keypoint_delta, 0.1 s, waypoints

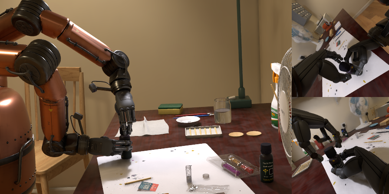R -99 455 1442, 73 25 63, 65 0 -76, 26, tips 13 19 104, 20 57 105, 5 58 105, -8 36 46. L -97 406 1442, 0 100 0, -28 0 96, 46, tips 13 -10 104, 19 -69 105, 5 -69 106, -8 -34 55. Camera 503, -2 21 98, 100 8 0

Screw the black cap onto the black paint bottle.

R501502499507497490489497514t502529489i498484495m499486495r500499501 L500500500482500498516500503t500501500i500500500m500500500r500500500
